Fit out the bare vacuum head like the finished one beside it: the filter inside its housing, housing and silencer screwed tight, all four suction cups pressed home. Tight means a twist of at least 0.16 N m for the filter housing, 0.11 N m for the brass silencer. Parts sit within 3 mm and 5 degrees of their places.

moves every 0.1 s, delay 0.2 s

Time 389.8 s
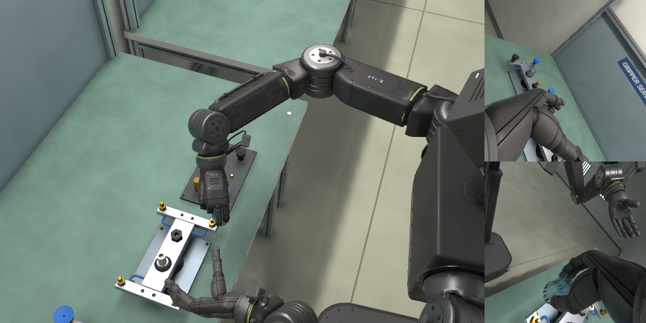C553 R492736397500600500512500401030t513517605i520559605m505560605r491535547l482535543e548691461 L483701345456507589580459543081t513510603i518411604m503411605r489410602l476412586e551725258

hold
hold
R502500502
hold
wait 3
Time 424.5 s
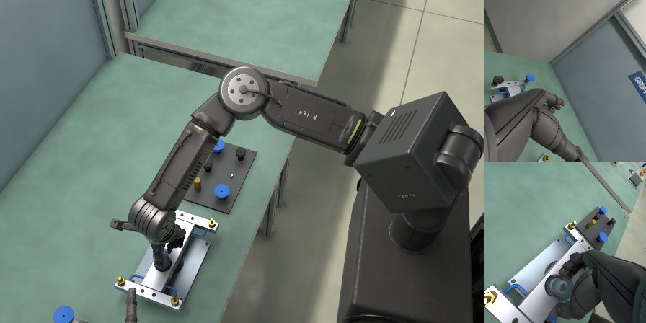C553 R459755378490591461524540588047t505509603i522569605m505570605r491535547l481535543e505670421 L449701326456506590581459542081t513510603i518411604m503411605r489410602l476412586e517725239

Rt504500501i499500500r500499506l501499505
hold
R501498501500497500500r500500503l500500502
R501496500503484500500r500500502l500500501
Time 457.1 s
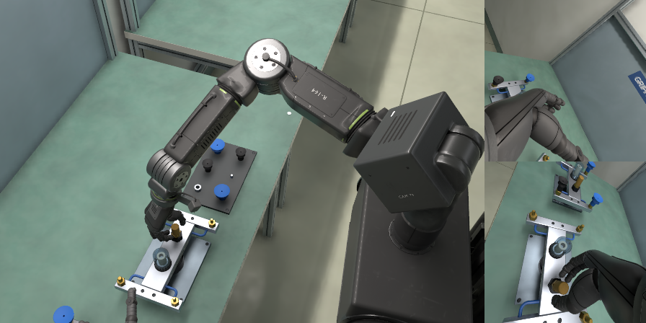C553 R465753395528591529437541434029t512518605i520560605m505560605r492534556l482533550e517675445 L449701326456506590581459543081t513510603i518411604m503411605r489410602l476412586e517725239

R506500500500423500500e494515495
R506500501499423500500e492510492
R505500502499423500500e492507491
R505499503499423500500e491501489
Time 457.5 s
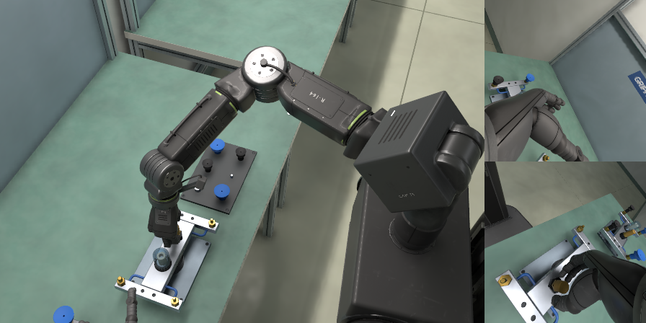C553 R466753395497591541507541409029t512519605i520560605m505560605r492534556l482533550e516680444 L449701326456506590581459542081t513510603i518411604m503411605r489410602l476412586e518725239

R504500503500423500500e491492487
R503500504500423500500e490481483
R502499504500423500500e490478482
R501499505500423500500e493479485
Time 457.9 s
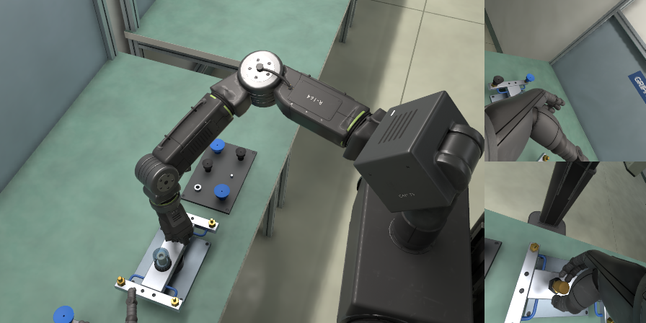C553 R466753396467591524573541445029t512518605i520560605m505560605r492534556l482533550e513678441 L449701326456506590581459543081t513510603i518411604m503411605r489410602l476412586e517725239

R501499506500423500500e495485489
R500500505500423500500e498493495
R500499505500432500500e499497498
R500499502500454500500e500500500
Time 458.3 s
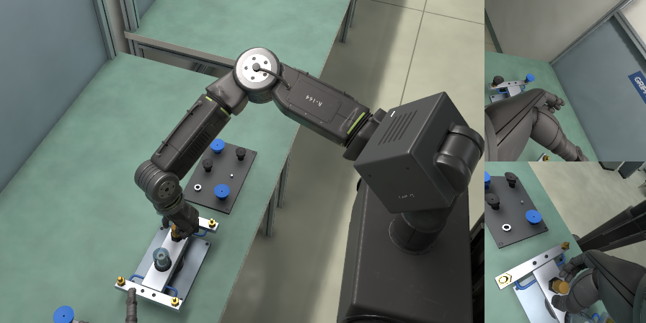C553 R465753396460591492590541518029t512518605i520560605m505560605r492534556l482533550e512672437 L449701326456506590581459542081t513510603i518411604m503411605r489410602l476412586e517725239

R500499501
hold
hold
hold
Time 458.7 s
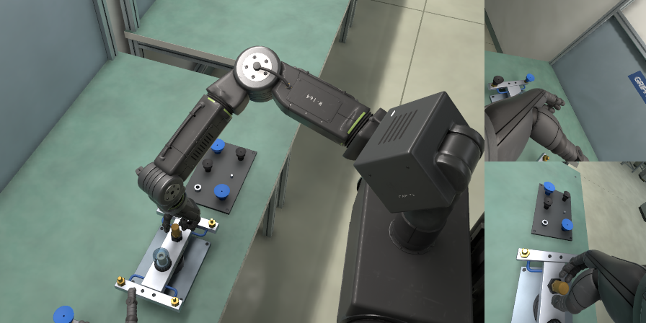C553 R465753396467591477576541551029t512518605i520560605m505560605r492534556l482533550e512672437 L449701326456506590581459542081t513510603i518411604m503411605r489410602l476412586e517725239

hold
Rt500505500i500495500m500496500
hold
Rt500505500i500494500m500496500
Rt500504500i500494500m500496500
Rt500504500i500494500m500496500
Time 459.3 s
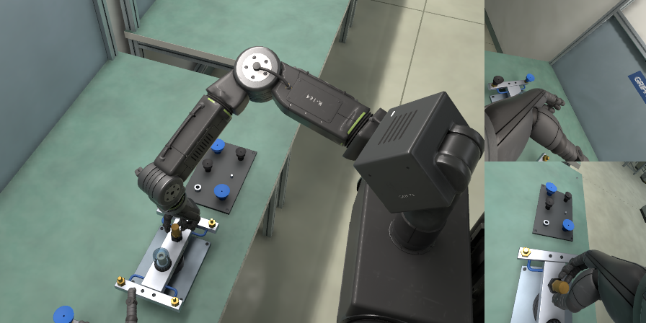C553 R465753396467591477576541551021t513523605i520556605m505557605r492534556l482533550e512672437 L449701326456506590581459542081t513510603i518411604m503411605r489410602l476412586e517725239

Rt500499500i500494500m501500500
Rt500504499i499498499m500498499
Rt501516495i498494497m500493497r500500498l500500499
Rt502522492i498491496m499490496l500500498
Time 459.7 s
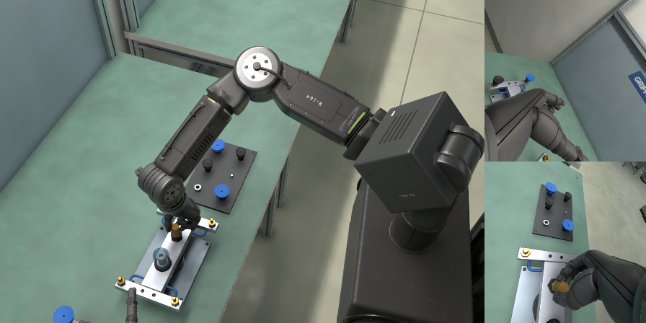C553 R465753396467591477576541551016t513524605i520551606m505555605r492534555l482533550e512672437 L449701326456506590581459542081t513510603i518411604m503411605r489410602l476412586e517725239

Rt502520493r500500497l501500498
R502500500500508501500l501500498
R503500499500530501500t502522492i498492497m500489496r500500498l501500498e499499498
R503500497500552500500t503524490i498491497m500487495r500500498l500500498
R503499496500568500500t503526489i498490496r500500498l500500498
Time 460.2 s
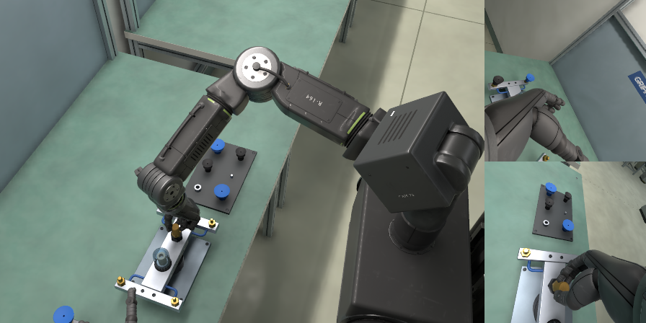C553 R465753397466591478578541548014t513526604i520549605m505555605r492534552l483533547e512672437 L449701326456506590581459542081t513510603i518411604m503411605r489410602l476412586e517725239

R502500495500574500500t504527488m499486494r500500498l500500498e500501500
R501500495500577500500r500500498e502498502
R500500495500577501500r500500498l500501499e502496502
R499500495500578501500e503495503
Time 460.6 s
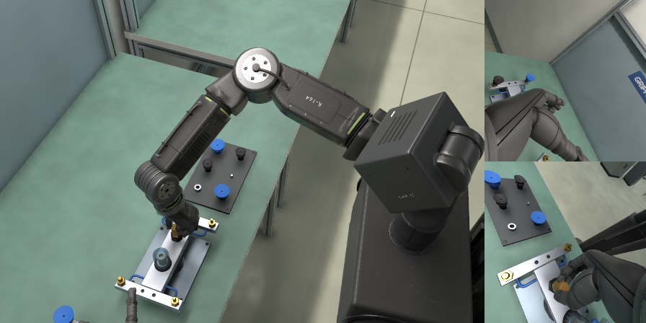C553 R466753396460592506591540486013t513526604i520549605m505555605r492534550l482533545e512672437 L449701326456506590581459543081t513510603i518411604m503411605r489410602l476412586e517725239

R498500496500578501500
R497500497500578500500t502526489r500501499l500501499e506496507
R496500498500577500500e507500510
R496500499500577500500e507500510
